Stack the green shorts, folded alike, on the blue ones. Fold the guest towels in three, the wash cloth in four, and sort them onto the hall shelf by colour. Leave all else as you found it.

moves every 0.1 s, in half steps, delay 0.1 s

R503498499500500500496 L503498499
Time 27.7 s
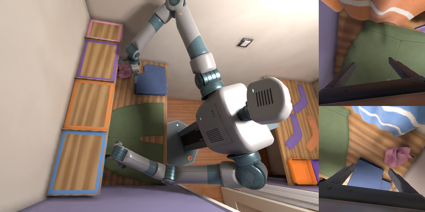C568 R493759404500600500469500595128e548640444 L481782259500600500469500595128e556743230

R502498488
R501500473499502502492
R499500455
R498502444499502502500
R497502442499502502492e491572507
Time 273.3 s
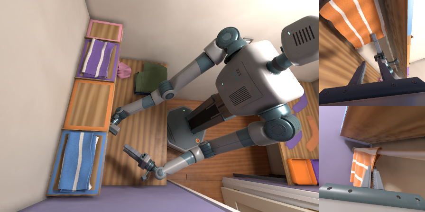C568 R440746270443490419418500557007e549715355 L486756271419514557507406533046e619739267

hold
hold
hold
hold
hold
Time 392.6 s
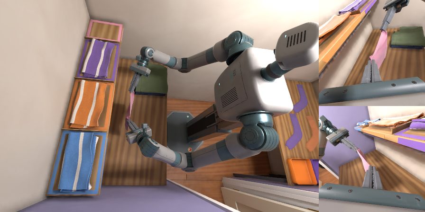C568 R491731356465546418423536553003e591737421 L490732307459567562590518540002e585737247

R492502499485524476500 L491502497484496509500
R492502499485524476500 L491502497482494509500
R492504499486522474500 L492502497482494509500
R492502499485522476500 L492502497483494507500
R492504499485522476500 L492504497485494507500e491500514
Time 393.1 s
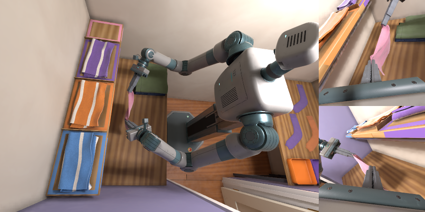C568 R489732356460545420443556560003e592739416 L488733306452571551587529540002e583736247

R492504499483520475500 L491504497485492505500
R492504499481520476500 L492504497485492505500
R493504502481520476500e504506465 L492502497483492505500
R494504500481520476500 L494504498483492505500
R494504500481520476500 L494504498485492505500
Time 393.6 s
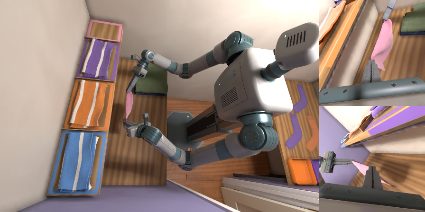C568 R486733356456542421465573558003e593741410 L485734305447575540583538540002e582736250

R494506500483520475500 L494506498485492505500
R494506500483520475500 L492506497485492507500
R494506500481520476500 L493506495483492507500
R494506500481520476500 L493506495483492505500
R494506500481522476500 L494504494485490505500
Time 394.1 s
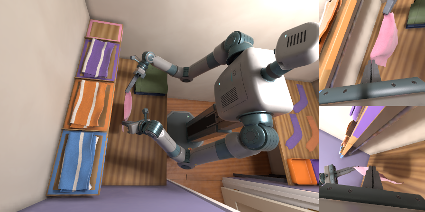C568 R484735356451540422489586550003e595742403 L483736305441576527579546540002e581736252

R494506500483520477500 L493504495485492505500
R496504499486516480500 L495502496488492504500
R497504501488512485500 L497502497490494503500
R500502500493508491500
R502500501 L503500499497500501500
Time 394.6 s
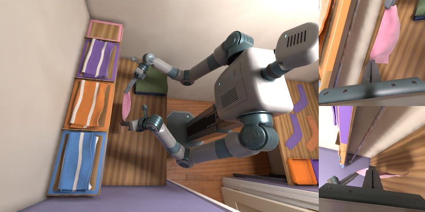C568 R483736356447538424511591539003e596743397 L482737304438577515575553540002e579736254

hold
hold
hold
hold
hold
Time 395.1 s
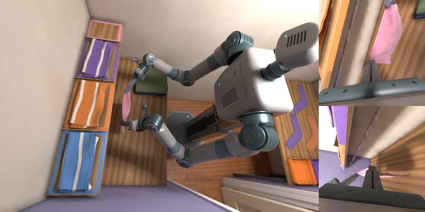C568 R482737356447538425513592537003e597743397 L482737304437577514575554539002e580736254

hold
hold
hold
hold
hold
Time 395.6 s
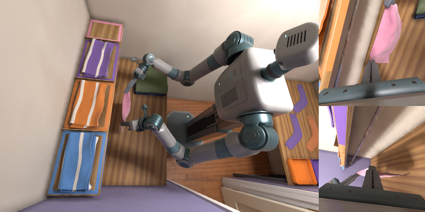C568 R482737356447538425513592537003e597743397 L482738304437577514575554539002e579736254

hold
hold
hold
hold
R511506500 L509504499
R520514498 L518512498499500497500
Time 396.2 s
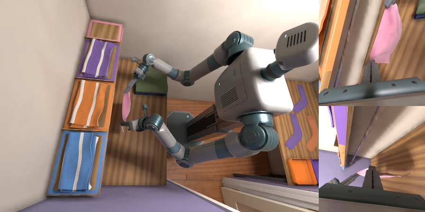C568 R482737356447538425513592537003e597743397 L482738304437577514575554539002e579736254

R530526498498500499500 L529524497499500496500
R539530497 L537528498500500494500
R546534497497500497500 L544534496501500492500
R550534496e550512486 L546534495499500491500
R552532497e551512486 L549530494501500490500
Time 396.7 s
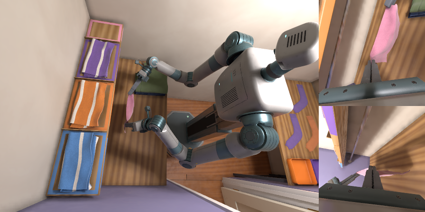C568 R490743355447538424514592536003e605745396 L489744303441579514577550539002e585738252

R552530497498500499500 L553528495504500489500
R554526498498498499500 L554524498507502487500
R558526499 L558526499507502486500
R558526499500498500500 L557526501507502486500
R555528500500498500500 L558530499507502486500e537512496
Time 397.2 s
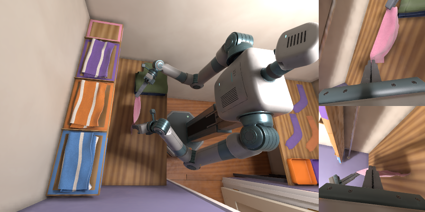C568 R502750355448538423514592536002e617747394 L500750302449584518582541540002e592740250

R551530501 L554532498505502485500e537510496
R551534501500498500500 L552536497505504485500e536508496
R549536500500498500500 L549538500505504485500
R547540498500498500500 L549540500505504485500
R546540497500498500500 L546540501505504485500
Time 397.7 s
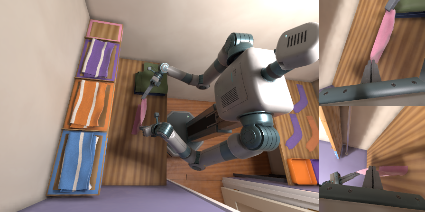C568 R512757355448538423514592536003e630748394 L511758302458588523586531540002e601743249

R544542496 L544540501503504484500
R544544496503498499500 L542542500503504484500
R541546498503498497500e535498491 L540544499503504484500
R539548499506500496500 L537546498503506484500
R536546500506500496500 L534548499503506484500
